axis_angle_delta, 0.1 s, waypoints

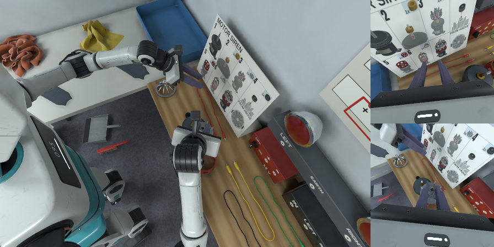R 531 -118 204, 53 39 -75, 59 -81 0, 21. L 667 68 155, 60 -37 -71, -52 -85 0, 36. Camera 315 -327 865, 24 35 -90, 80 -60 -2

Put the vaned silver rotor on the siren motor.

right position: 1.2 4.6 -0.6; rotation: 0.03 -0.04 1.00 6.8; gripper: 0.0
left position: 0.0 0.0 0.0; rotation: -0.31 0.64 -0.71 0.1
